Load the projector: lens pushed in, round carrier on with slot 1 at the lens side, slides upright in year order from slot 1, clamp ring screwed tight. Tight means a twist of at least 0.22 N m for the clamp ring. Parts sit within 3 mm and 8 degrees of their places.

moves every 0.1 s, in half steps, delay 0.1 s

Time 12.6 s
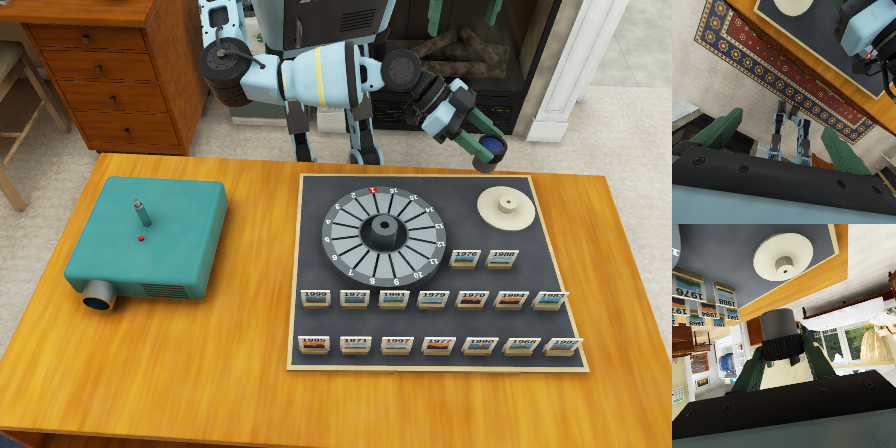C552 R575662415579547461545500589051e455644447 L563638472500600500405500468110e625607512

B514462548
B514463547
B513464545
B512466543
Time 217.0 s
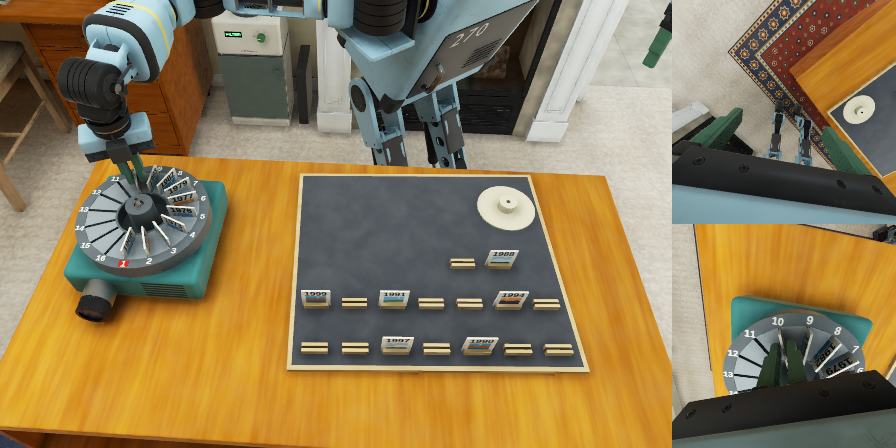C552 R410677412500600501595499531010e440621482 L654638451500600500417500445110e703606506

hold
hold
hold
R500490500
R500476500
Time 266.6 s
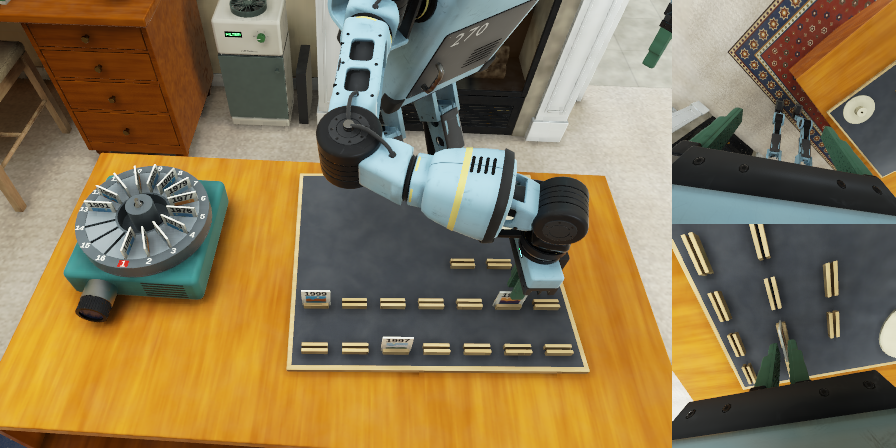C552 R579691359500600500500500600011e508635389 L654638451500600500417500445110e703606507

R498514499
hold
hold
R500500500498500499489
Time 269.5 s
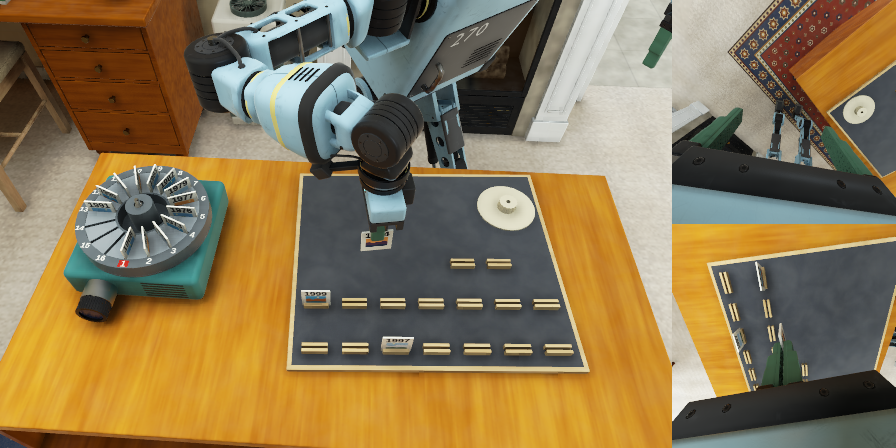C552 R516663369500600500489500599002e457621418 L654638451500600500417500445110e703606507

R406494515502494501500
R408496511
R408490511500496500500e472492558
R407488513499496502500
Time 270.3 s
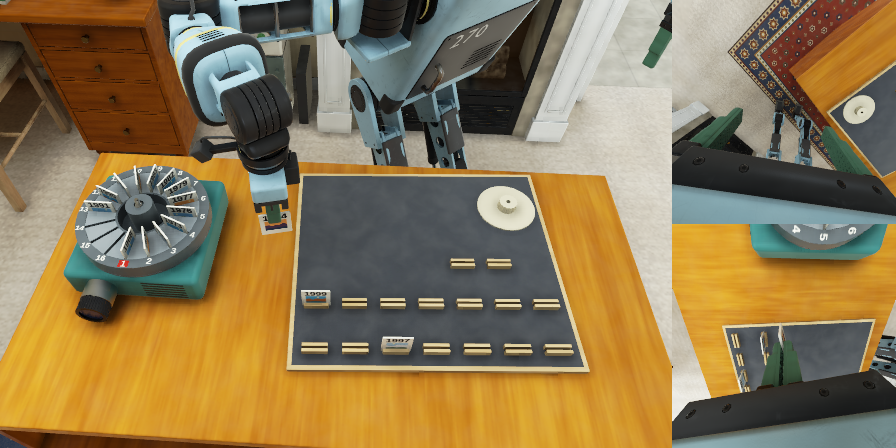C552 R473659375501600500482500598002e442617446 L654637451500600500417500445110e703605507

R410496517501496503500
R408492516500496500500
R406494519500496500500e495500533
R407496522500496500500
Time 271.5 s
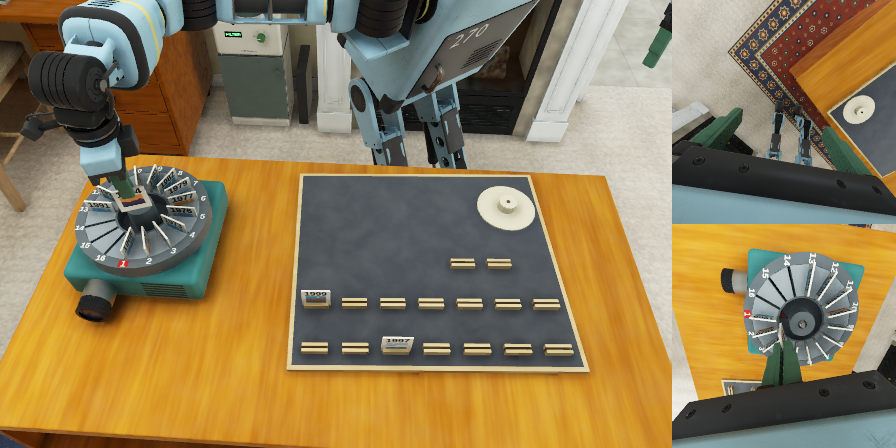C552 R416657386501600501472500596002e441613458 L654638451500600500417500445110e703607506

R424512510501496503500
R438526508499496502500
R461540503
R479544501e499522493
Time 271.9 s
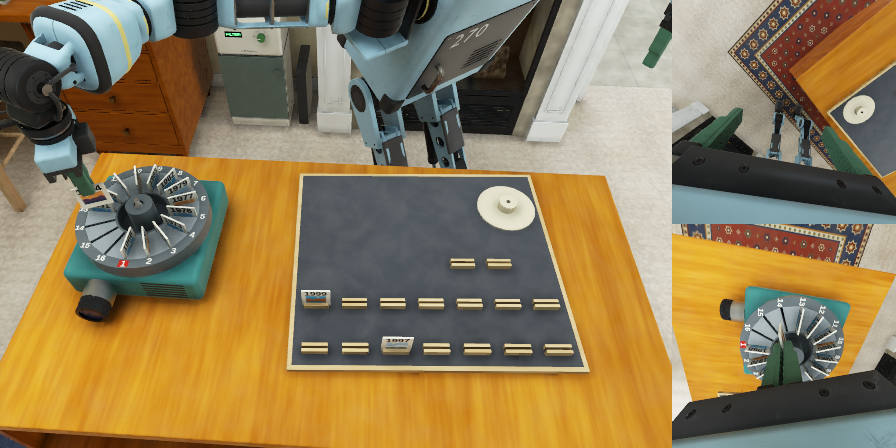C552 R400659388500600501469499595002e442613452 L654638451500600500417500445110e703607506

R494538499
R500528500
R502514501
hold
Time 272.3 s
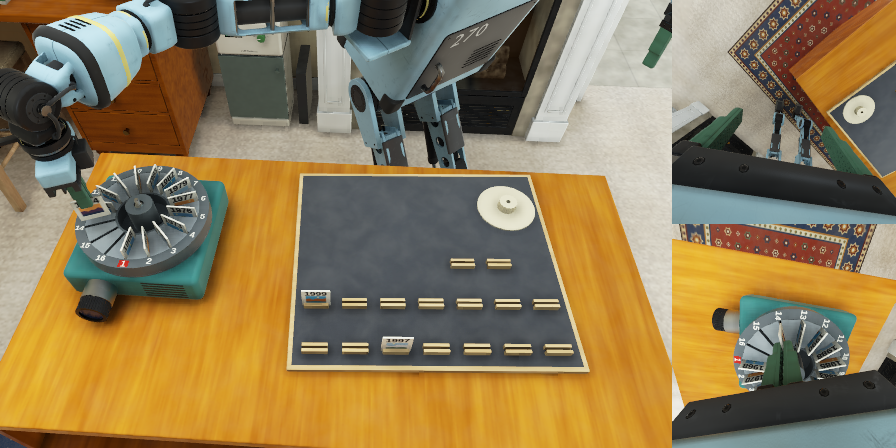C552 R397667389500600501469499595002e441616451 L654638451500600500417500445110e703606506

R500500500
hold
hold
R502506496
R501512494
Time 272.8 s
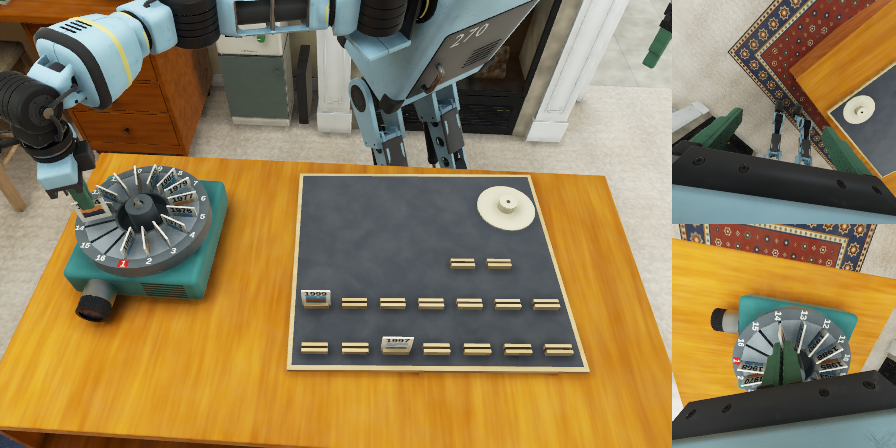C552 R397668389500600500469500595002e441617452 L654638451500600500417500445110e703606506

R500512496
R500510500
hold
R500502500
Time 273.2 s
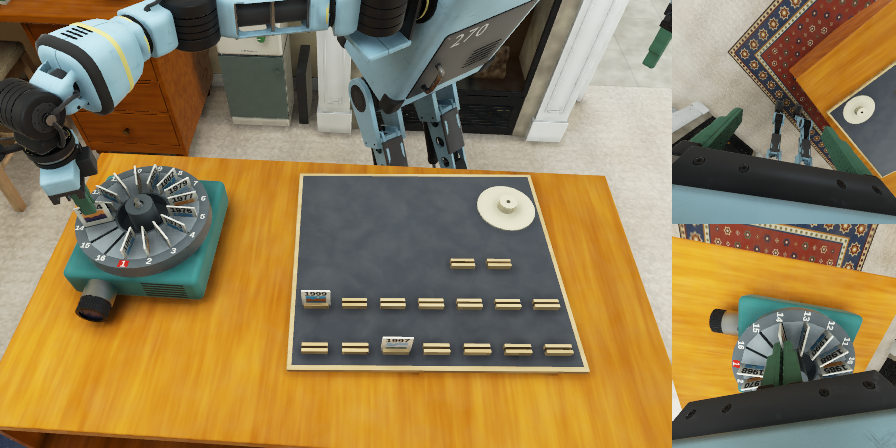C552 R397670388500600501469499595002e441617451 L654638451500600500417500445110e703606506

hold
hold
hold
R502502501
R502504501
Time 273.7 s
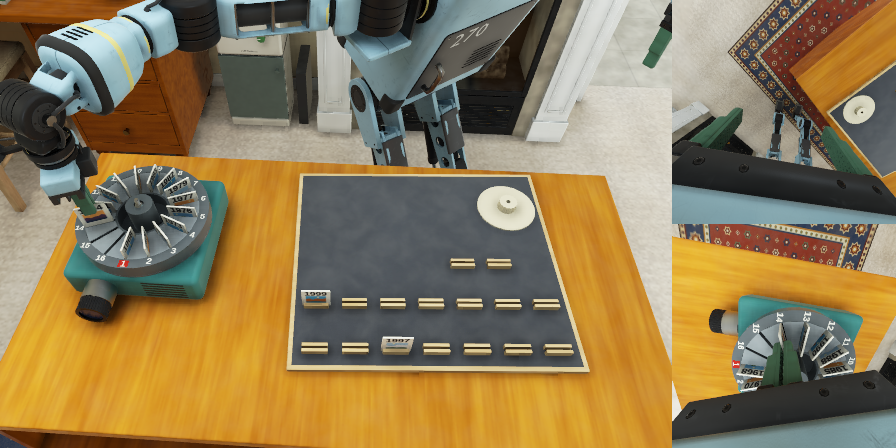C552 R397670388500600500469500595002e441617451 L654638451500600500417500445110e703606506

R500506500
R500506500
R500508500
R500508500
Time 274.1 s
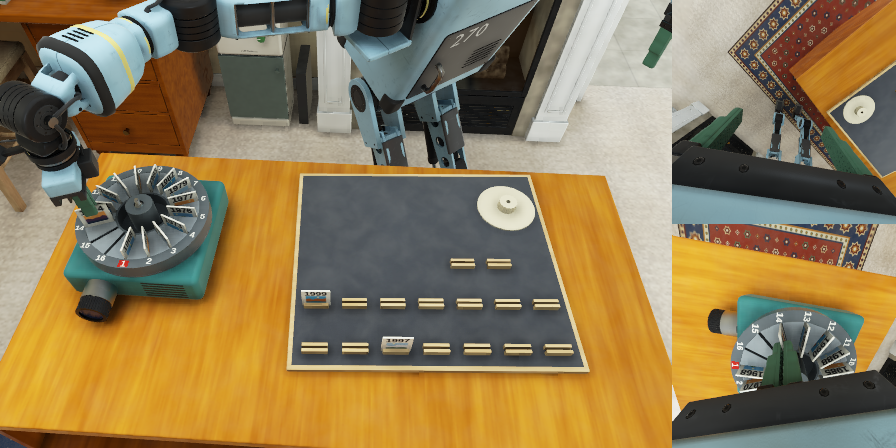C552 R397671388500600501469499595002e441618451 L654638451500600500417500445110e703606506

R500510500
R500512500
R499512502
R499510502
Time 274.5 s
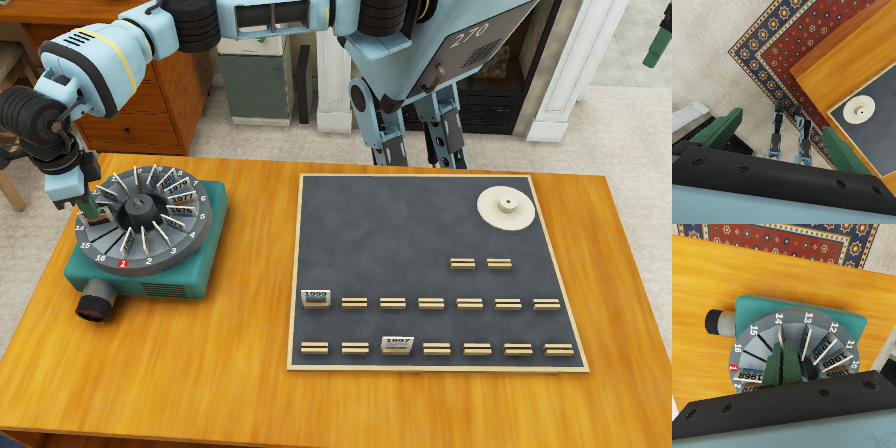C552 R397674388500600500469500595002e441618451 L654638451500600500417500445110e703606506

R500510500
R501510498
R502510501
R502508501
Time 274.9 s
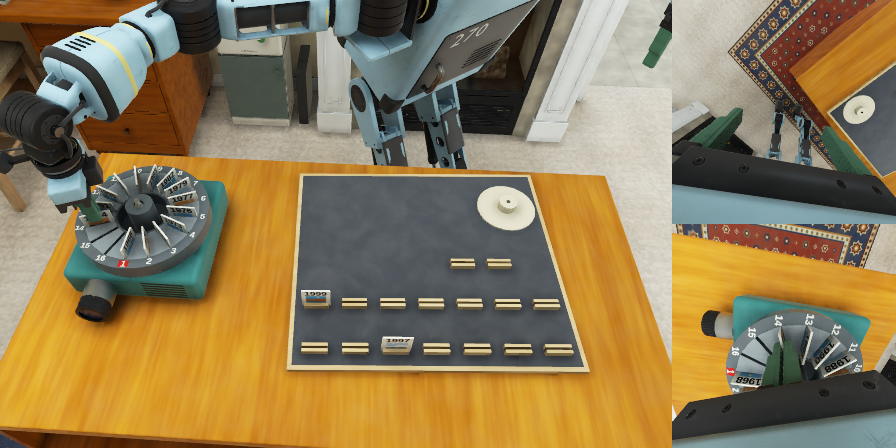C552 R397676388500600500469500595002e441619451 L654638451500600500417500445110e703606506

R499506502
hold
R500500500
hold
hold
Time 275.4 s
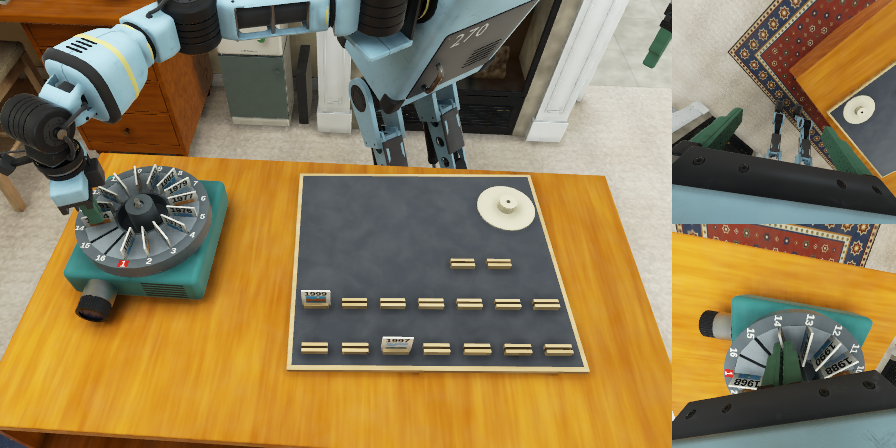C552 R397677388500600500469500595002e441619452 L654638451500600500417500445110e703606506

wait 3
R500500500500500500514
R500500500500500500508
hold
hold
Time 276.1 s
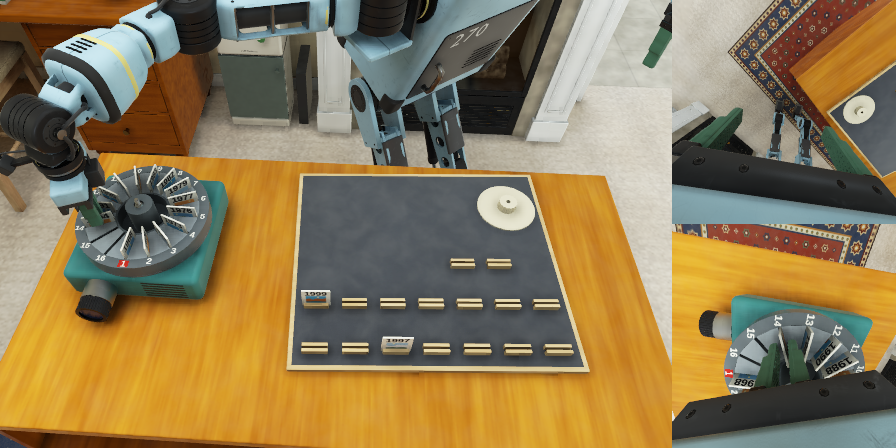C552 R398677388500600500469499595010e441619452 L654638451500600500417500445110e703606506

hold
hold
R500490500
R501478498
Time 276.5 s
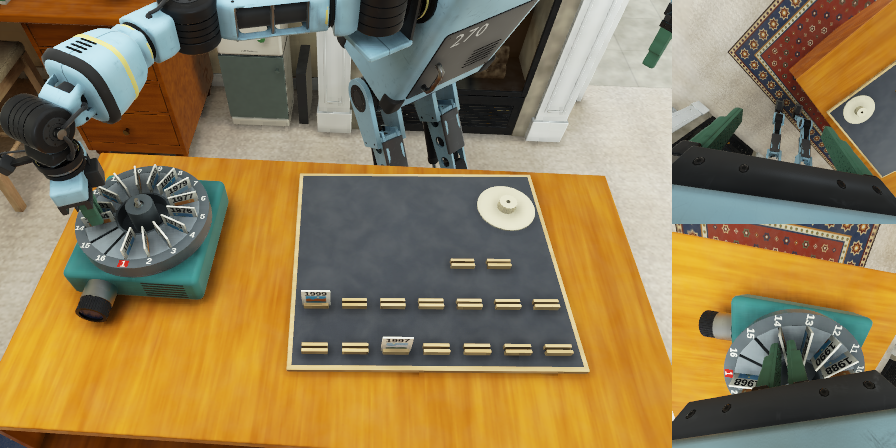C552 R398677388500600500469500595010e441619452 L654638451500600500417500445110e703606506

R501460498
R506446496
R522446491500502500500
R542458482500504500505
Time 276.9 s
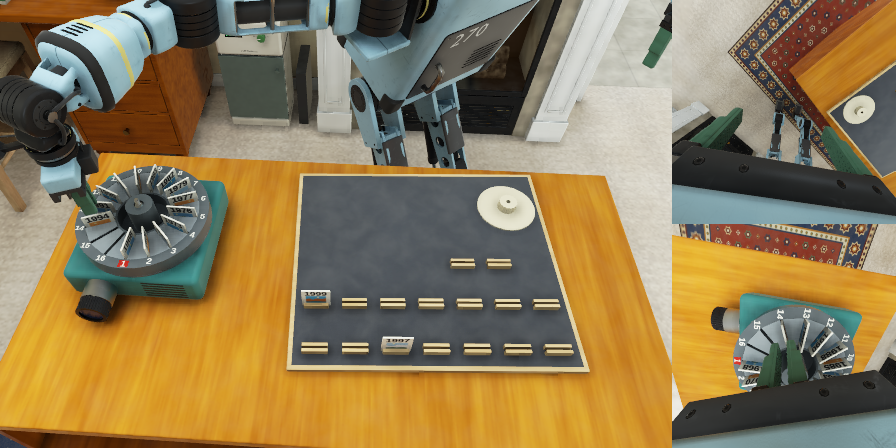C552 R399667387500600500469500595010e441616452 L654638451500600500417500445110e703606506

R564478473500504500500
R580494467500504500500e499502506
R585502466500506500500
R587504466501506498500
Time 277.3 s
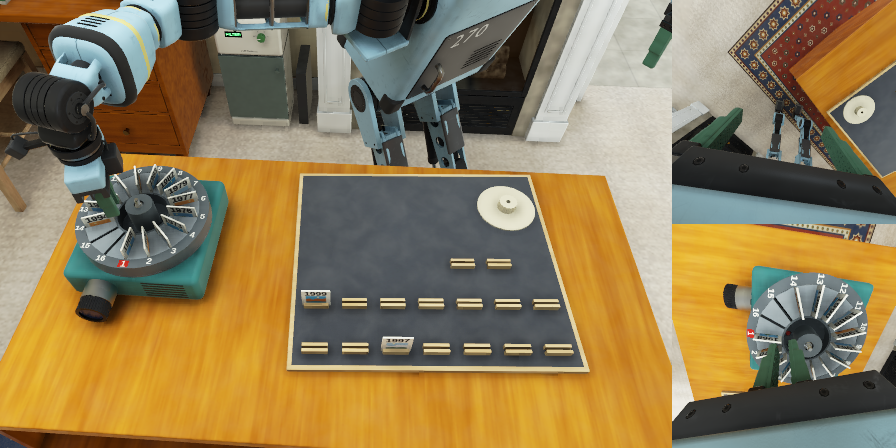C552 R413663382499600500472499596015e441614453 L654638451500600500417500445110e703607506

R589504467501506498500
R589504467500506500500e501506485
R588504465500506500500
R585504461499506497504
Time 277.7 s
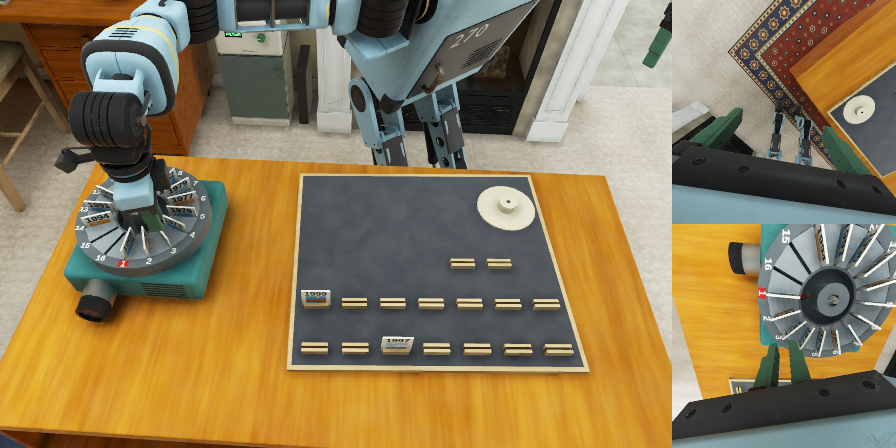C552 R432664375499600501477499597015e442614451 L654638451500600500417500445110e703607506

R587508462501506498500
R588506465500506500500
R588506465500506500500e512512461
R588506465498506499500
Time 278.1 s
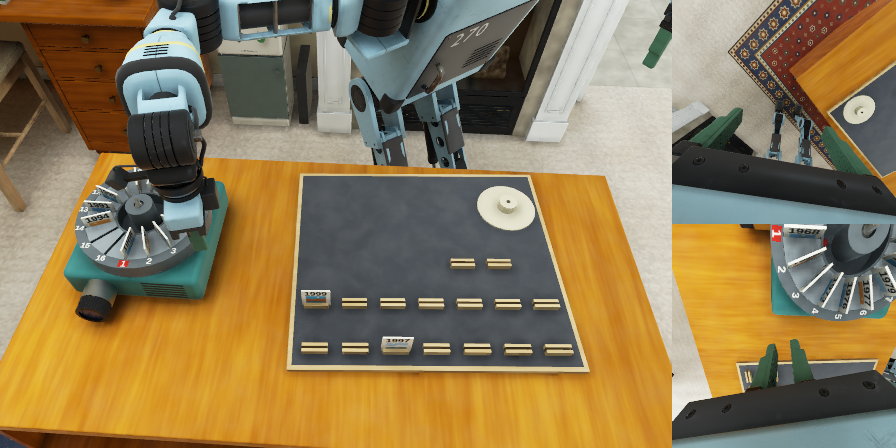C552 R454665366499600501482499598019e444616442 L654638451500600500417500445110e703606506

R591508464498506499500
R592510465500506500503
R592512466500506500500
R589514467500506500497
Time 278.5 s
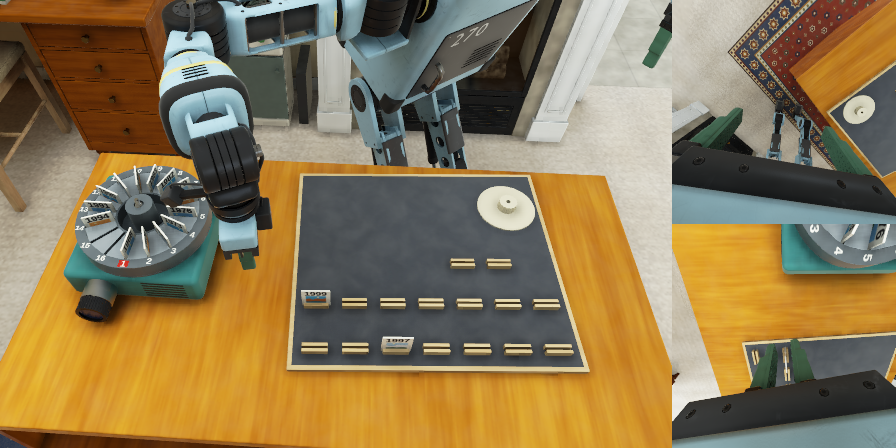C552 R471667359499600500486500599022e447617434 L654638451500600500417500445110e703606506

R587514466500506500500
R587514466501506498500
R588516465501506498500
R584520463498506499500
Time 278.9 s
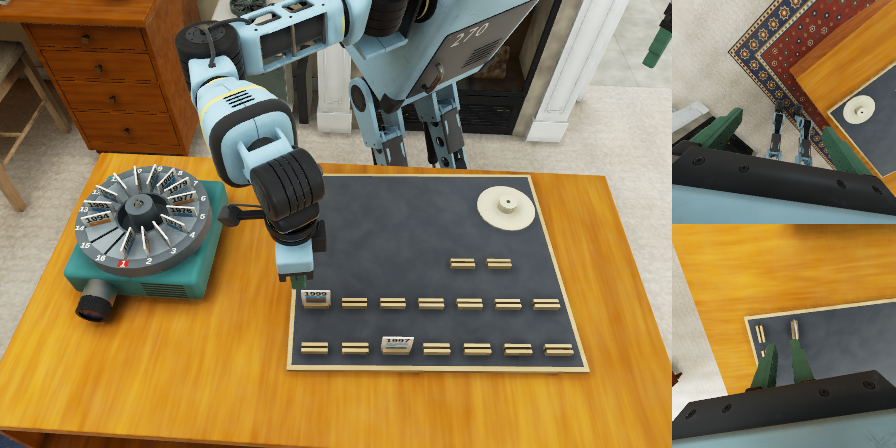C552 R490670352500600501491499600017e454620422 L654638451500600500417500445110e703606506

R584520463498506499500
R585516466500506500500
R590514465500506500500
R590516465500506500500e560512449
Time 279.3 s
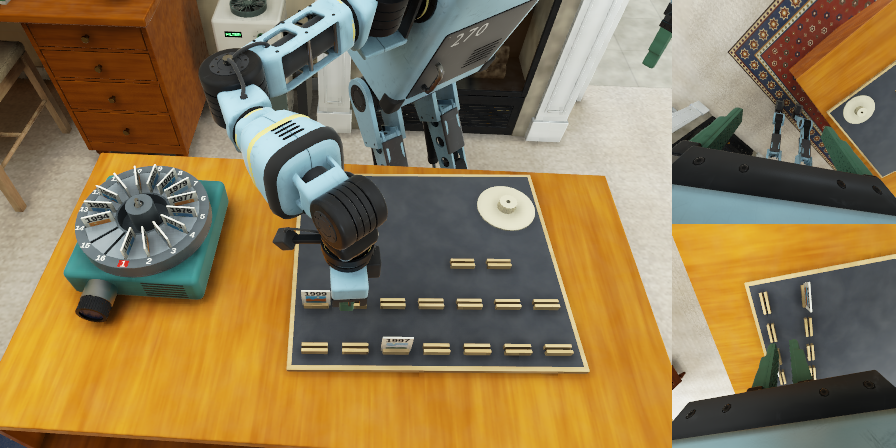C552 R509674345500600501496499600017e465625410 L654638451500600500417500445110e703606506

R579524469499506502500
R565532471497504501500
R544542481498502499500
R528546489
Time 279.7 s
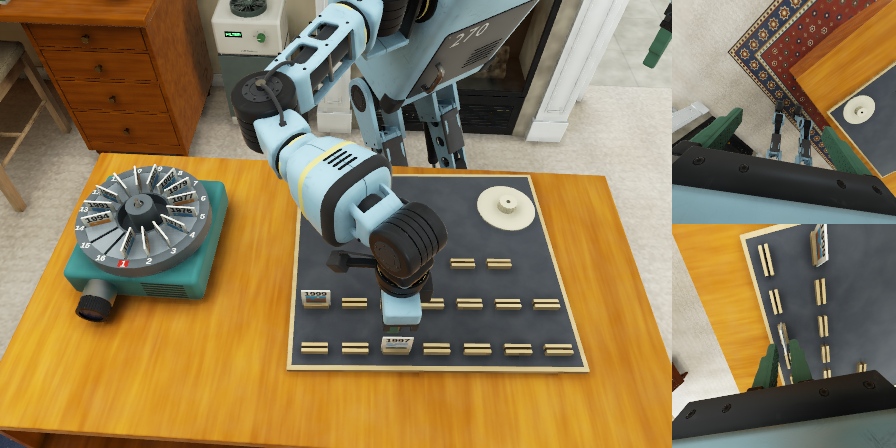C552 R525680338500600500499500600017e477628400 L654638451500600500417500445110e703606506

R513540495
R505528498
R500514500
hold
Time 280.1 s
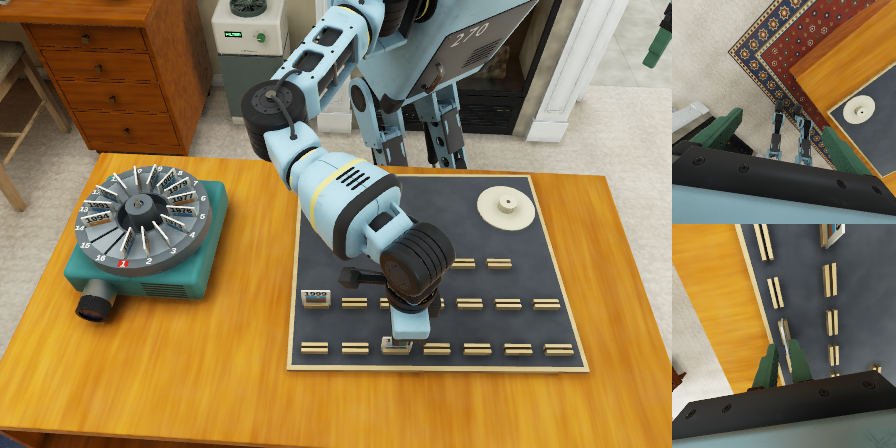C552 R527688337500600500500500600017e480631398 L654638451500600500417500445110e703606506

hold
R500500500500502500500
hold
R500500500500500500500
R500500500500500500503
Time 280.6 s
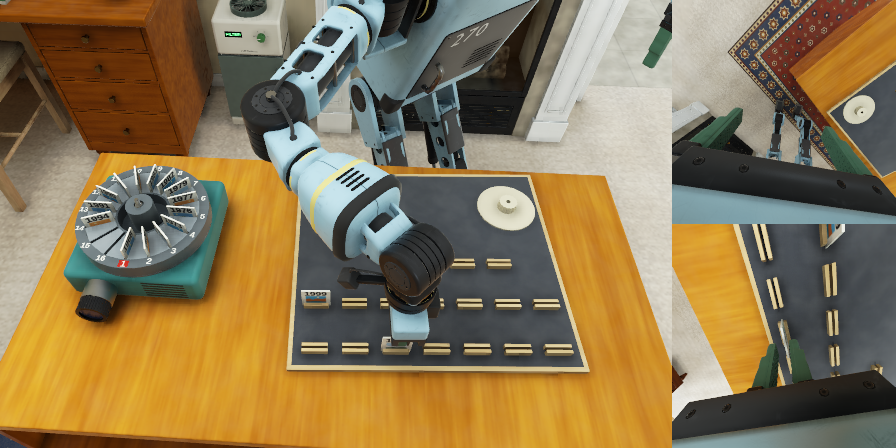C552 R527688337500600500500500600017e480631398 L654638451500600500417500445110e703606506

R501508503
R502516505500500500493
R502522505
R501524503500500500497
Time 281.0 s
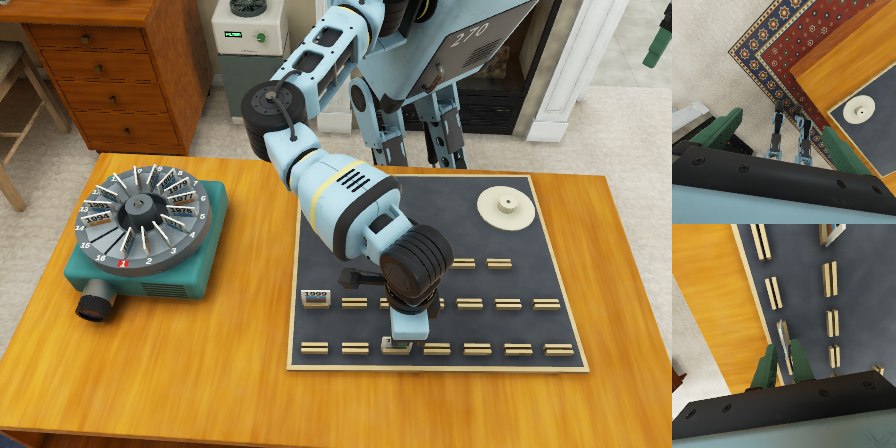C552 R527689338500600500500500600014e480631399 L654638451500600500417500445110e703606507

R500520500
R500512500
R499506502
hold
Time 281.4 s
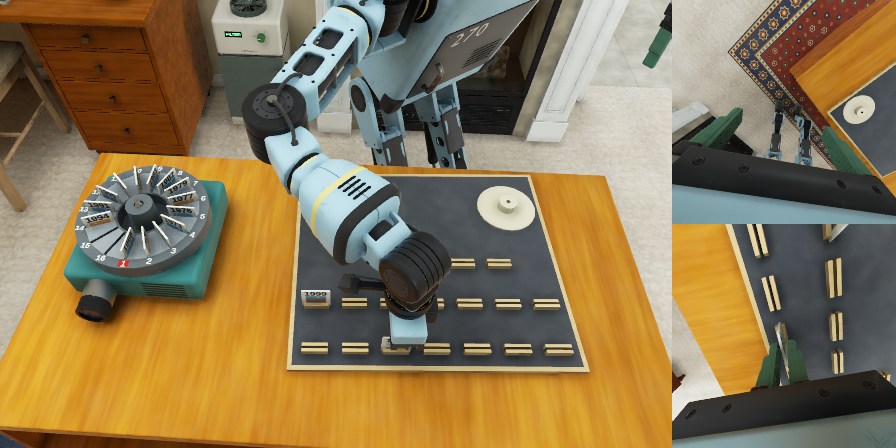C552 R527693338500600500500500600011e480632399 L654638451500600500417500445110e703606506

hold
R500500500500500500489
hold
hold
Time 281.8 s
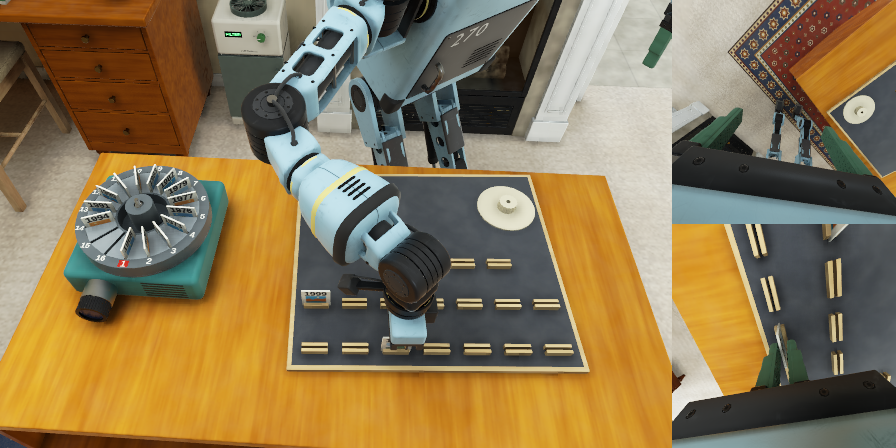C552 R527694338500600500500500600007e480632399 L654638451500600500417500445110e703606507

hold
hold
hold
R501490503
R501478503
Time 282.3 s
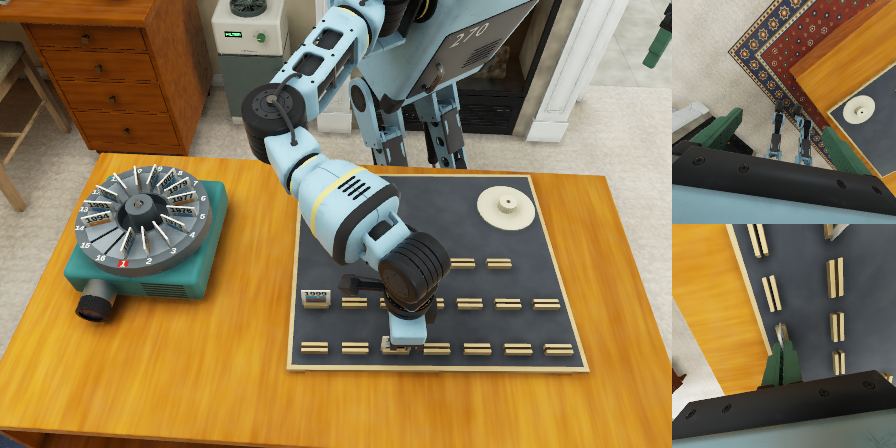C552 R527694338500600500501500600002e480632399 L654638451500600500417500445110e703606506

R501458503
R501440503
R496424503
R491420505500498500500
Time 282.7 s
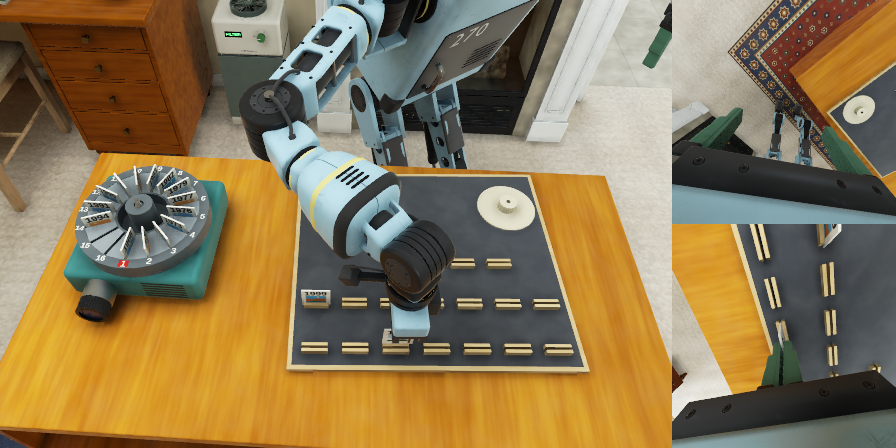C552 R528686338500600500500500600002e480630399 L654638451500600500417500445110e703606506

R476428508500496500500
R461444512500494500500
R442462519500490500500
R428478525502488501500
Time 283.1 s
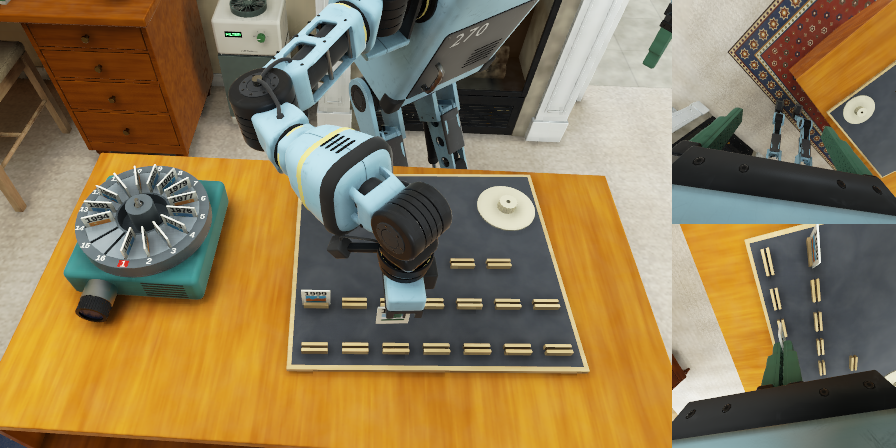C552 R523670340500600500498500600002e476626401 L654638451500600500417500445110e703606506

R417484529502486501500
R413486534500486500500
R408488534500486500500
R407490531503486499500
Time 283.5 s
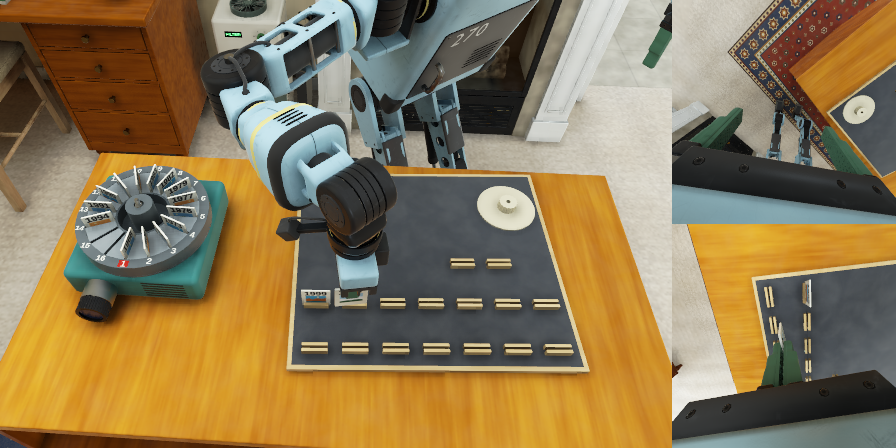C552 R506666346500600500488500599002e464623410 L654638451500600500417500445110e703606507

R411488528503486499500
R412484526500486500500
R415482528499486502500
R417484529500486500500e469496547
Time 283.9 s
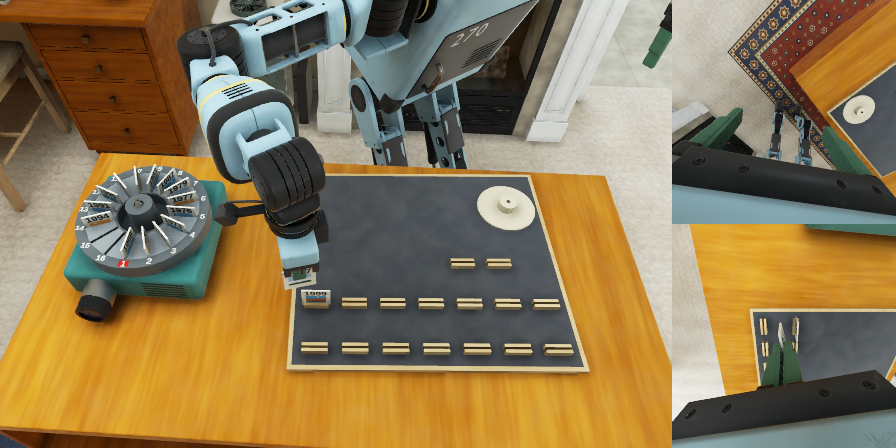C552 R486663352500600500477500597002e454620422 L654638451500600500417500445110e703606507

R417486533500486500500
R415486534500486500500
R413488534502486501500
R412488531502486501500
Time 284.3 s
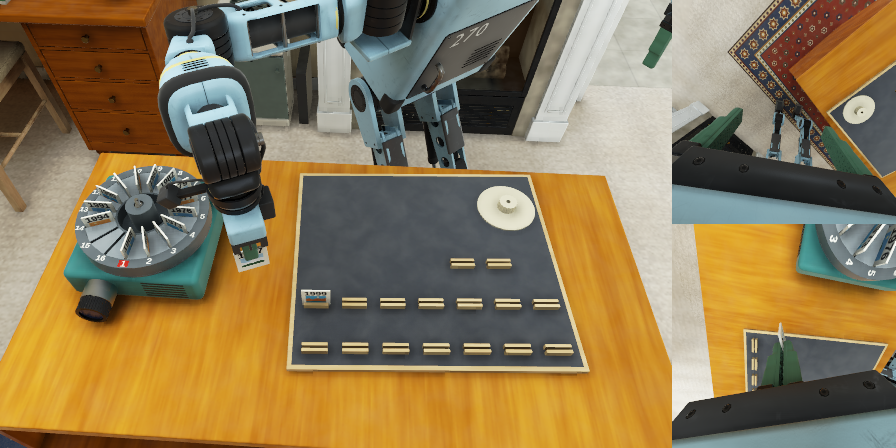C552 R468660359500600500467500594002e448618433 L654638451500600500417500445110e703606506

R412490526499486502500
R412490526499486502500
R411492533500486500500e489498532
R409494536500486500500
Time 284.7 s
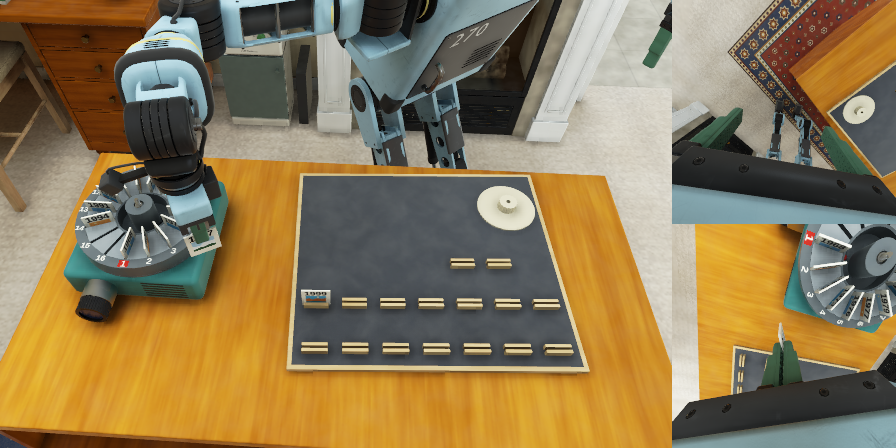C552 R449658365500600500457500590002e444616441 L654638451500600500417500445110e703606507

R410496535502486501500
R411496533502488501500
R414498532500486500500e495500515
R415498530499486502500
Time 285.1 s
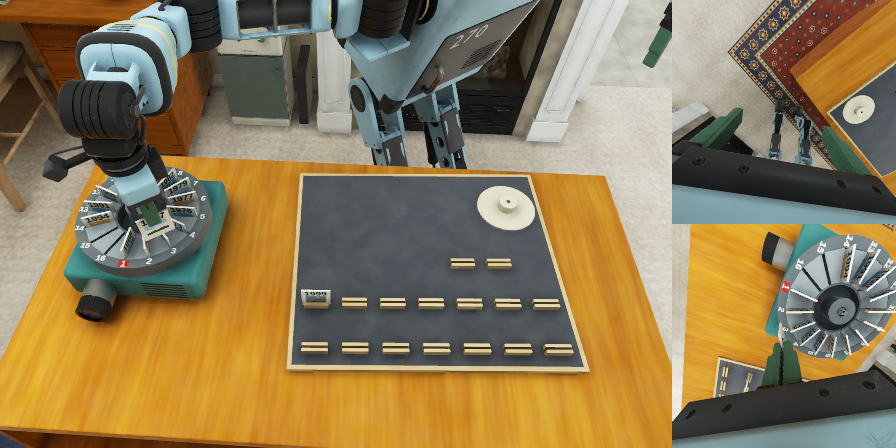C552 R429657372500600501448499585002e443615447 L654638451500600500417500445110e703607506

R414500527499486502500
R416504526501486503500
R427514523501488503500
R443530517500492500500
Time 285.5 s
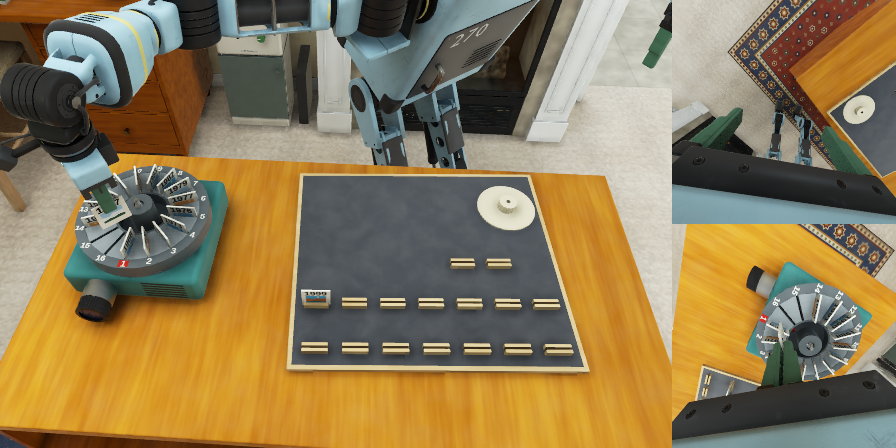C552 R410657379500600500439500579002e443615447 L654638451500600500417500445110e703607506

R462542510500494500500
R480546506
R493538501e498518504
R500526500
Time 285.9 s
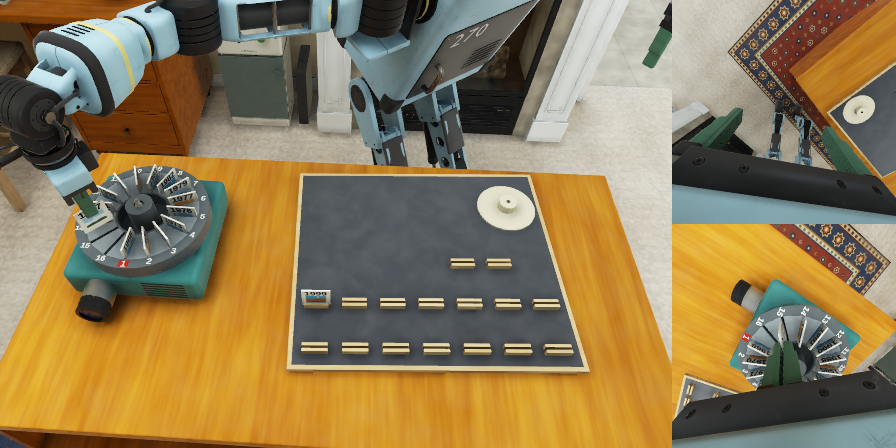C552 R402665381500600501435499576002e443616446 L654638451500600500417500445110e703607506

R503514499
hold
hold
hold
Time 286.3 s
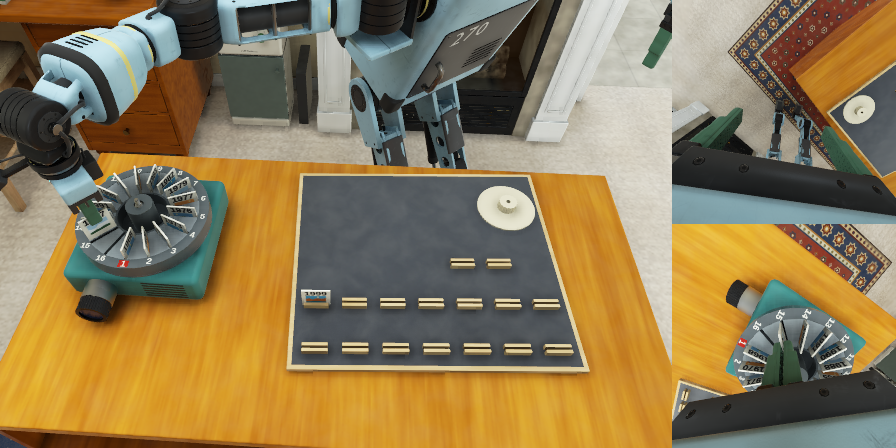C552 R402669381500600501435499576002e443618446 L654638451500600500417500445110e703606507

R496502503
R496506505
R496506503
R499506502
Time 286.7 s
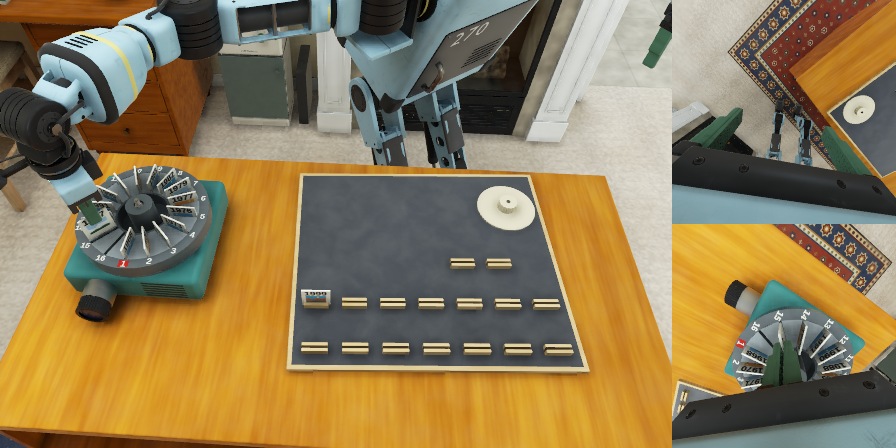C552 R401669382500600501435499576002e442619447 L654638451500600500417500445110e703606507

hold
R501502503
hold
hold
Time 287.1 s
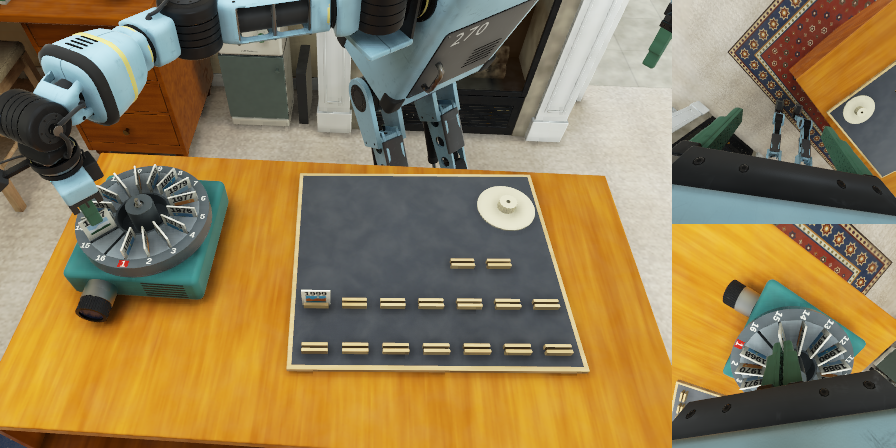C552 R401670382500600501435499576002e442619447 L654638451500600500417500445110e703606507

hold
R501502498
R502502496
hold
hold
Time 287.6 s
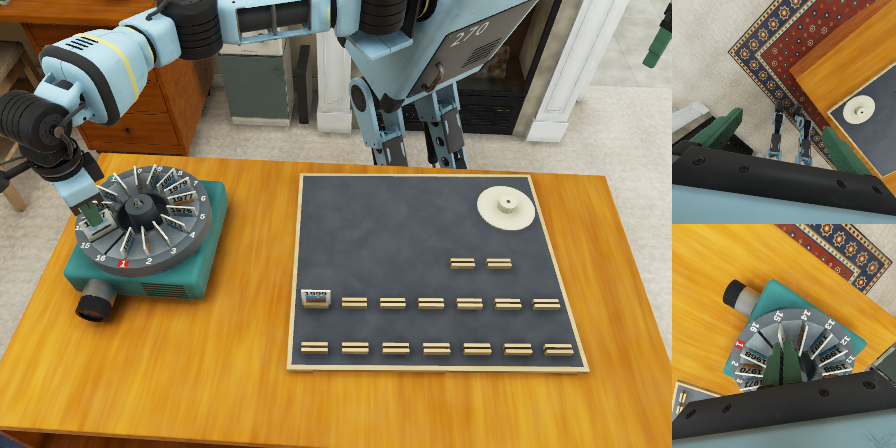C552 R401670382500600501435499576002e442619447 L654638451500600500417500445110e703606507

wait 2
R500502500
R500504500
R500504500
R500506500
R500508500
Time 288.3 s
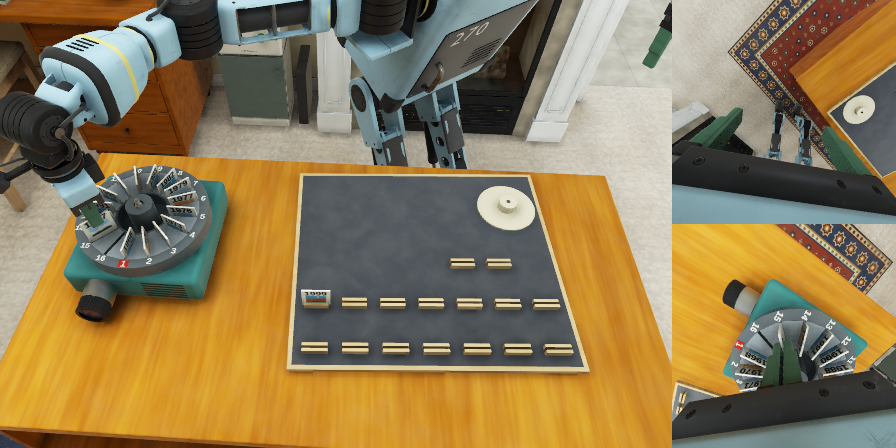C552 R401671382500600501435499576002e442619447 L654638451500600500417500445110e703606507

R500510500
R499510502
R499510502
R500510500
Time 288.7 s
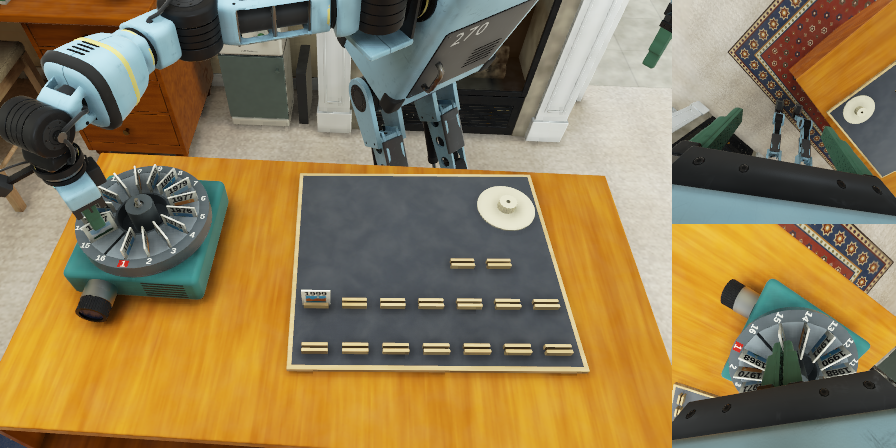C552 R401673382500600501435499576002e442619447 L654638451500600500417500445110e703606507

R500512500
R500512500
R500510500
R500510500
